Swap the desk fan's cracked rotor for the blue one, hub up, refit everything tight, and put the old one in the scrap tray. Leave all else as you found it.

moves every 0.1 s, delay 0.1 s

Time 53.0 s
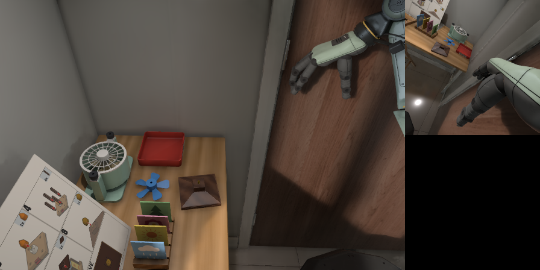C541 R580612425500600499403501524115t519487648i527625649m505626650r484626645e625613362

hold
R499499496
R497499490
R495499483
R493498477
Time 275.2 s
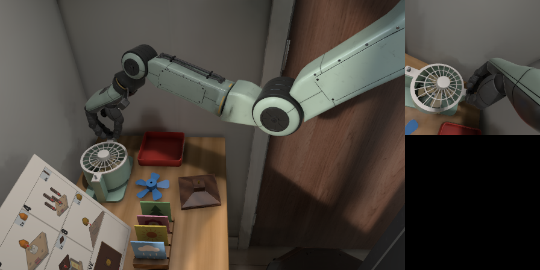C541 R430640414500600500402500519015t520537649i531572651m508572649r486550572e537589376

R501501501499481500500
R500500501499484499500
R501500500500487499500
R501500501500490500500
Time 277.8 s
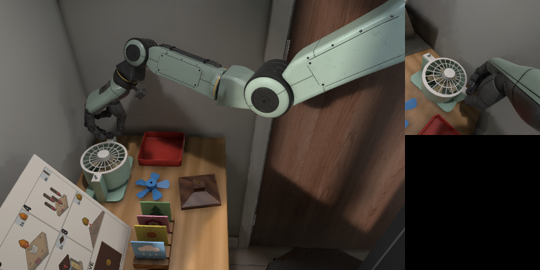C541 R430640415500600500401500488026t520534649i531579650m509579650r486548579e534584382

R500500499501524501500r500500501
R499500499501527501500
R499501499500528500500
R500500499500529500500
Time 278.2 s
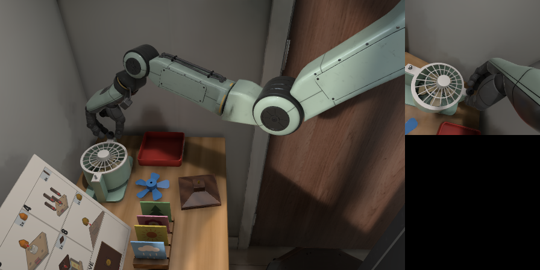C541 R430640414500600500403500526026t520534649i531579650m509579650r486548580e538590376

R500500499501529500500
R500500499501529500500
R500500500500530500500
R499500500500531500500
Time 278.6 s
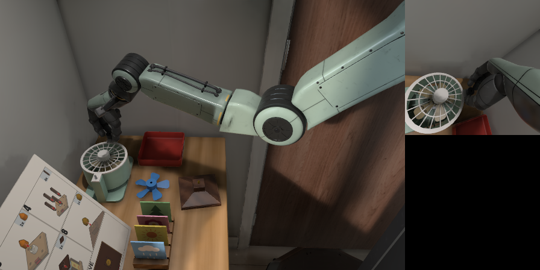C541 R430640414499600500424499565026t520534649i531579650m509579650r486548580e537591370

R499500500501531500500
R499500499501531500500
R500500499501529500500
R500500500500526499500
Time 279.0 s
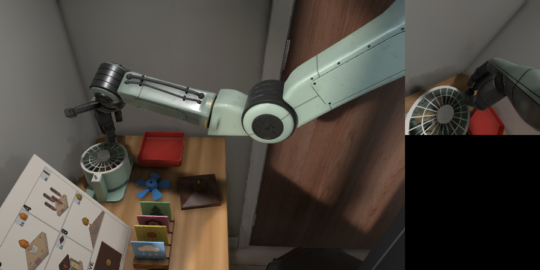C541 R429641414498600500463499593026t519534649i531579650m509579650r486548580e530586366

R500500499499522499500
R500500500499517499500
R500499500499509499500
hold
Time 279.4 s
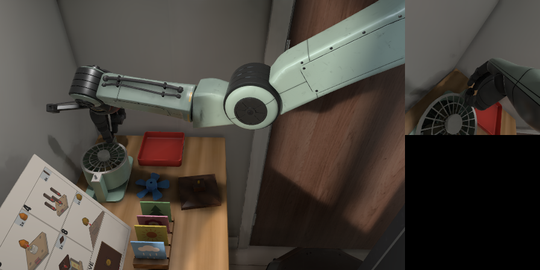C541 R429641414498600499492501600026t519534649i531579650m509579650r486548580e521577365

hold
R500500499
Rt500502500i500499500m500498500
R501500500t500505500i500496500m500495500
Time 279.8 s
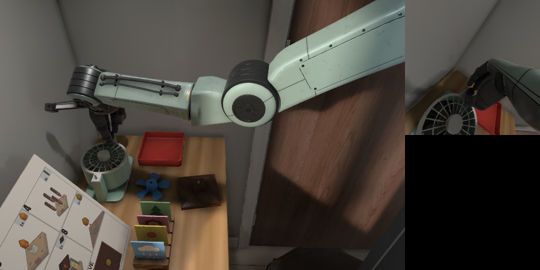C541 R429640413499600499492501600026t519534649i531579650m509579650r486548580e520575365

Rt500505500
R501500500t500505500i500496500m500495500
Rt500499500i500496500m500495500
Ri500496500m500495500
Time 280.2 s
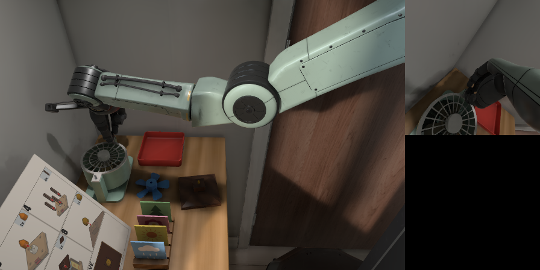C541 R429640413499600499492501600017t520538649i531575650m509573650r486548580e520576365

Ri500495500m499500500
Rt500507499i499500500m499499499r500500499
Rt500509498i499500499m500498499r500500496
Rt500507498i499501499m500498499
